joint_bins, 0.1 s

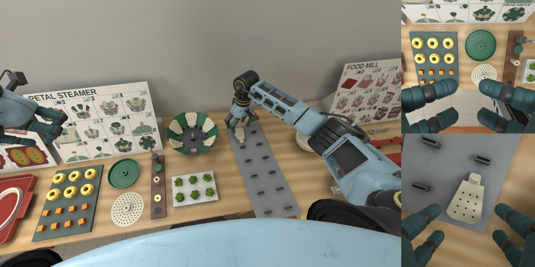R joints 50 36 -58 77 -120 97 102, 505 -243 66, -13 -5 -99, -35 94 0, 61, tips 19 -39 131, 19 39 131, -19 39 131, -19 -39 131. L joints 100 82 -81 124 -78 105 -46, 368 323 322, 0 0 -100, 0 -100 0, 20, tips 19 18 109, 19 -18 109, -19 -18 109, -19 18 109. Torso joints 776. Base. Head -9 57. Camera 123 -10 643, 53 -8 -84, -15 -99 0

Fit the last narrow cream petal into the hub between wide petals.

128 130 126 133 128 125 118 141 128 128 128 128 128 128 128 128 128 128 128 128 128 128 128 128 128 128 128 45 128 128 128 128 128 128 128 128 128 128 128 128 128 128 128 128 128 128
